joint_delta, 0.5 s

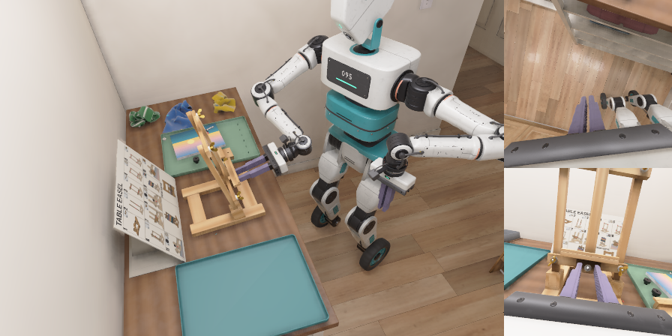R joints 72 8 -101 91 -3 -102 106, 618 -54 129, 92 -31 -22, -32 -95 0, 30. L joints 86 86 -83 127 91 -92 45, 331 366 109, 0 0 -100, 5 -100 0, 6. Torso joints 383. Base. Camera 1069 767 1042, -38 -62 -69, -80 59 -9

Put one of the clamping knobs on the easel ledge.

R522537510608565462422500 L498500498500497504500502 T502 B500500500
